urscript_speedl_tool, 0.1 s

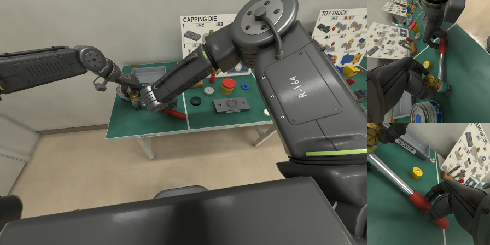R -75 455 367, 0 100 0, 27 0 96, 19, tips 12 22 104, 20 53 105, 5 54 105, -9 36 47, -18 35 43. L -218 393 400, -16 99 5, -91 -13 -38, 18, tips 11 -17 104, 14 -59 105, 5 -37 55, -8 -34 51, -18 -33 45. Base. Camera 491, 0 84 55, 100 0 0

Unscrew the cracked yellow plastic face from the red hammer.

speedl(in_tool([0.000, 0.000, 0.000, 0.00, 0.00, 0.00]), a=5) # right
rq_move(242) # right
set_thumb([0.000, 0.000, 0.000]) # right
set_index([0.000, 0.000, 0.000]) # right
set_middle([0.000, 0.000, 0.000]) # right
set_ring([0.000, 0.000, 0.000]) # right
set_little([0.000, 0.000, 0.000]) # right
speedl(in_tool([0.004, 0.006, -0.003, 0.05, 0.03, -1.56]), a=5) # left
rq_move(244) # left
set_thumb([0.000, 0.000, 0.000]) # left
set_index([0.000, 0.000, 0.000]) # left
set_middle([0.000, 0.000, -0.015]) # left
set_ring([0.000, 0.000, 0.000]) # left
set_little([0.000, 0.000, 0.000]) # left
set_base([0.000, 0.000, 0.00])
